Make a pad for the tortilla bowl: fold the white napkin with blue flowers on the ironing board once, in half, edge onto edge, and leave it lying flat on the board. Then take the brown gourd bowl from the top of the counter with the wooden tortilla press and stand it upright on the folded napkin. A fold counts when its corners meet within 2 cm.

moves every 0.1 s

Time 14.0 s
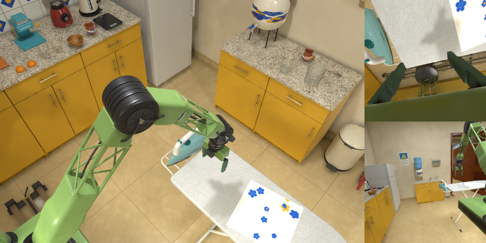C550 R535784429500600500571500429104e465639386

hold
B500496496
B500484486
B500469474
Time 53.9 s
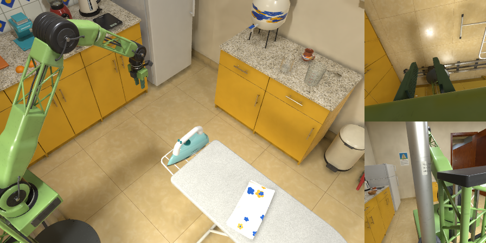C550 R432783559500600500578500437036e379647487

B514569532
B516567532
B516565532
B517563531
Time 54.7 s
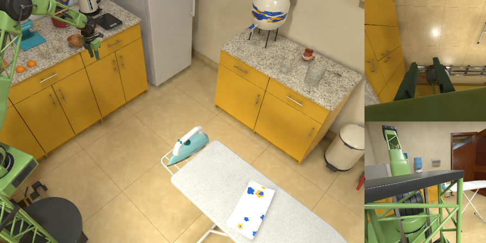C550 R360783618500600500588500452036e316647540

B520549525
B519546524
B519542522
B518538520
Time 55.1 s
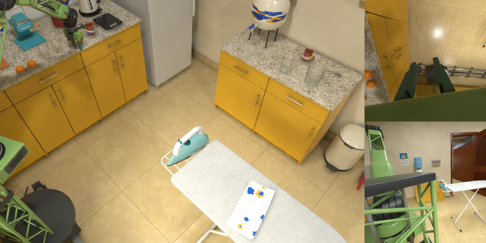C550 R324783643500600500591500459036e292647560

B517534519
B516530517
B514527515
B512523512
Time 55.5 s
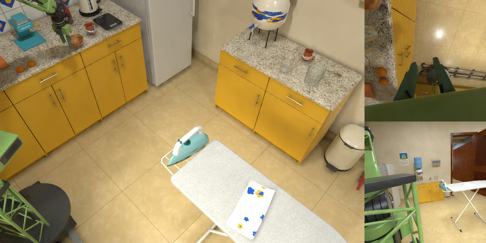C550 R303783658500600500593500464036e274647573

B510519511
B509515509
B507511506
B504507504
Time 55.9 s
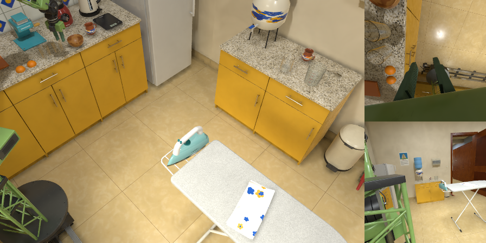C550 R291783665500600500594500467036e265647580

hold
hold
hold
hold
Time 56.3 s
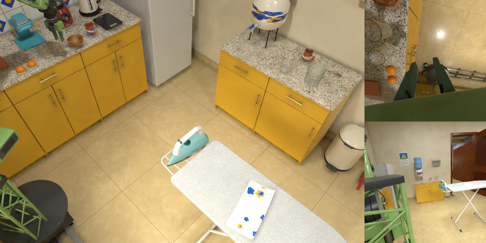C550 R290783666500600500594500467036e264647580

hold
hold
R503503510
R506507522500500501500
